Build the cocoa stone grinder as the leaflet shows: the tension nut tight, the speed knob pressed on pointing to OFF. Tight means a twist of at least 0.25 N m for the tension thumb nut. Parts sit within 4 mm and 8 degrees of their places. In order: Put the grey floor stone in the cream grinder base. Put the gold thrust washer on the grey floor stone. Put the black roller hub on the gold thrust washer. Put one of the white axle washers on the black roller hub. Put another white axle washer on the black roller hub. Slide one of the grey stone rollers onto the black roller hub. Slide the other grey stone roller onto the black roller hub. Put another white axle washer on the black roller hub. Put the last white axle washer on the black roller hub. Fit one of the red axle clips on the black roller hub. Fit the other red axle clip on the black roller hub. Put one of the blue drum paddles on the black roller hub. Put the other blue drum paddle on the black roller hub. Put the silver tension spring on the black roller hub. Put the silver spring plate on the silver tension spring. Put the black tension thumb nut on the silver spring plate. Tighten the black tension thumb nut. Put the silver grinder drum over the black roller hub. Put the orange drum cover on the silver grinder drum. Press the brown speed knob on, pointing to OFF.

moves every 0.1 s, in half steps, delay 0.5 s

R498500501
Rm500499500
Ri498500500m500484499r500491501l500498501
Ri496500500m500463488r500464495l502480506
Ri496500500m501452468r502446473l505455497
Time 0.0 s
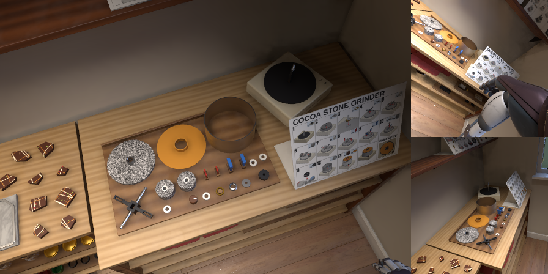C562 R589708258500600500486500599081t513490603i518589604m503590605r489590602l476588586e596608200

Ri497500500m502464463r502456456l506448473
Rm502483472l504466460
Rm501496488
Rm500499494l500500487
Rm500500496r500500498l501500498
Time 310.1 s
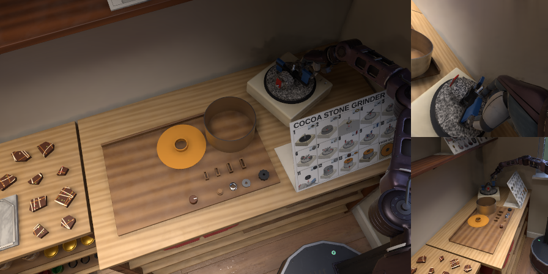C562 R577739441491599494438499578021t512516604i512561605m506537553r491536547l482535543e623682366

R500526496
R498530495
R498532495
R497530497
R497522497
R499512497
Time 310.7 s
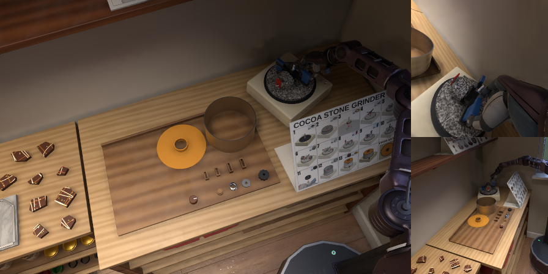C562 R577740440491599495438499578021t513516604i512561605m506537553r491536547l482535543e623683366

R497504497
hold
hold
hold
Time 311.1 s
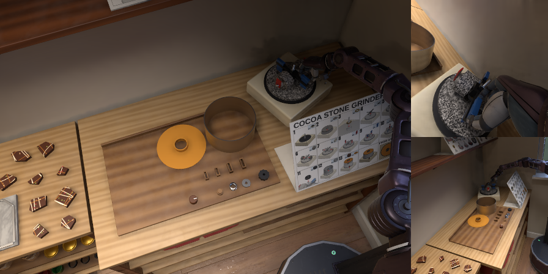C562 R577747440491599494438499578021t513516604i512561605m506537553r491536547l482535543e623687366

Rt500510498i501491498
Rt501500500i500499500
Rt500498500i500502500
Rt500496500i500504500
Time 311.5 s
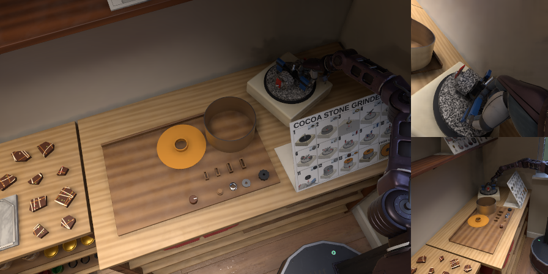C562 R577749440491599495438499578021t513516604i512561605m506537553r491536547l482535543e622689366

Rt500494500i500507500m500499502r500500501l500500501
Ri501507500m500500505r500498505l500500503
Rt500497500i501504500m500499506r500499504l500499503
Rm500499506r501498504l501498505
R502488494t500501500m500500505r500500504l501498503
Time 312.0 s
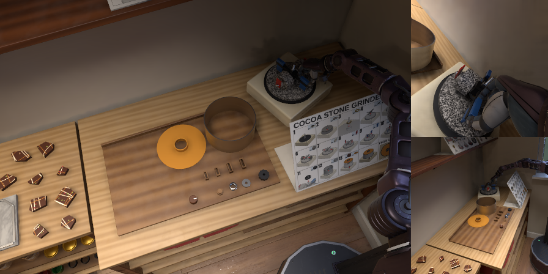C562 R577749440491599494438499578023t513514604i512562605m506537553r491536547l482535543e622689366

R507468494r500500504
R522452489l500500501
R537442483l500500502
R537452483r500500501e529468486
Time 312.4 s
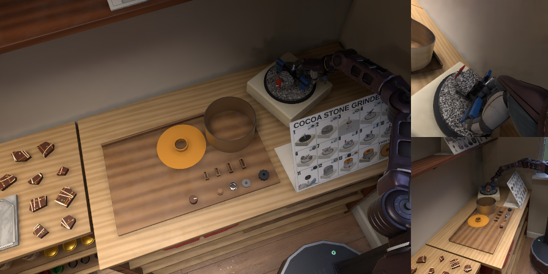C562 R577749440491599494438499578032t513509604i513569605m506537557r491534550l481535545e622689366

R520474489
hold
hold
hold
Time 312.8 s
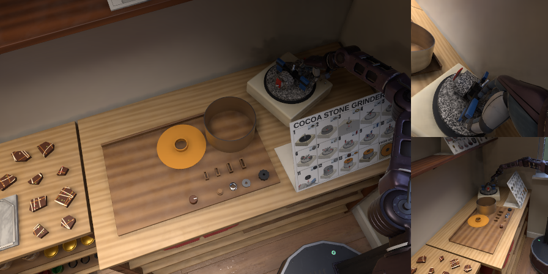C562 R579744440491599495438499578031t513509604i513569605m506537562r491534555l482533549e625685365

hold
Rt500498501i500503501m499500504
Rt500492501i502509501m499504519
Rt500485500i504515500m499524537
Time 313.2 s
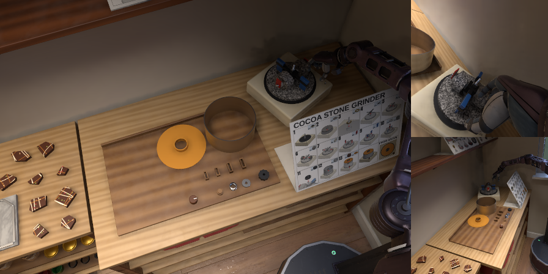C562 R584737438491599495438498578031t513510604i513569605m506537562r492534555l482533550e629680363

Rt500483498i506514499m500544537
Ri505510499m499544524
Rt500493498i503506498m502533507
Rm501516500
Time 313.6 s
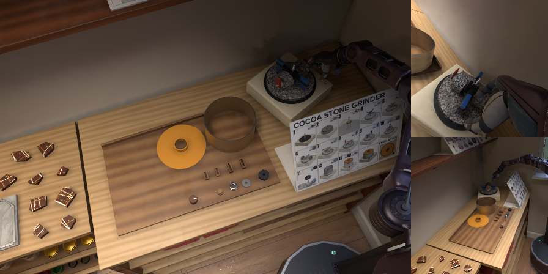C562 R584738438491599494438499578031t513510604i513569605m506537562r492534555l482533550e629681363

hold
Ri501503499
Rm500501500
hold
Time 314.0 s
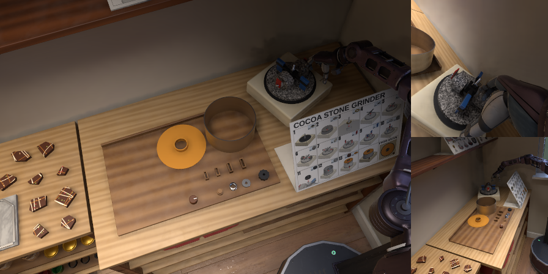C562 R584738438491599494438499578069t513494604i518585605m504566603r492534555l482533550e629681363

hold
hold
hold
hold
R476498473500492500500t500506501i500497500m500495500
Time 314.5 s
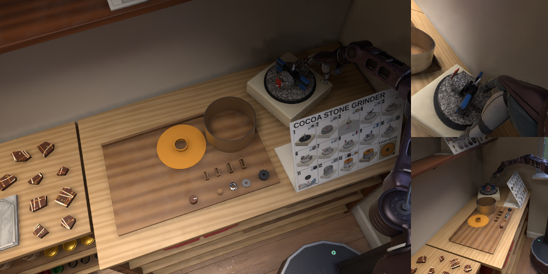C562 R584738438491599494438499578081t513489603i520588605m505590605r492534555l482533550e629681363

R452498448501484498500t500517502i500488501m500487501
R430500427503478499500t500517501m500487500
R419500416503476499500t500513500i500492499m500488500
R417498411503474499500t500505500i500493499m500488500
R420496410503472499500t500505500i500491499m500495500
R420498410501472498500t500504500i500496500m500495500e479464504
R419502412501472498500t500502500i500501500m500499500e466464510
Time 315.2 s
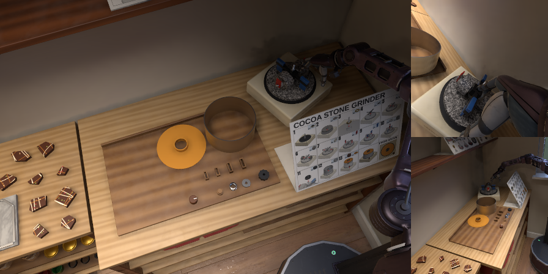C562 R580738433492599494434499575076t513495604i520583606m505585605r492534555l482533550e631679362

R417502413503472499500t500506499i500499500m500496499r500500499l500500499
R415500412503472499500t500499500i500499500m501500500r500499500l501500500
R417500413503472499500t500507500i500495500m500497500r500500499l500500499
R418502413503472499500t500499500i500498500m500500501r500500501l501500500
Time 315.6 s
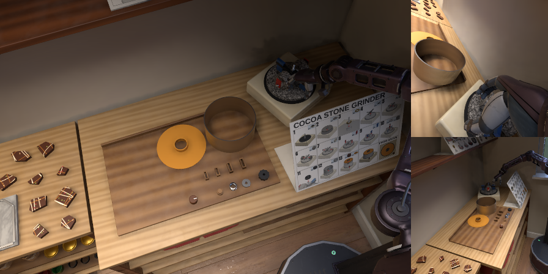C562 R564738416494600495421498562050t513508605i520571605m505570605r492534555l482533550e631671361

R417502413503472499500t500499500
R417500411501472498500
R416500408501472498500e443514518
R416500408503474499500
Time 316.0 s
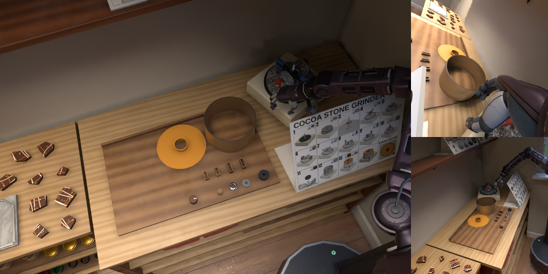C562 R548738398496600496411498545043t513513604i520569605m505567605r492534555l482533550e622662363

R419508412503474499500
R422524415502474501500
R432554427502478501500
R447582444502482501500
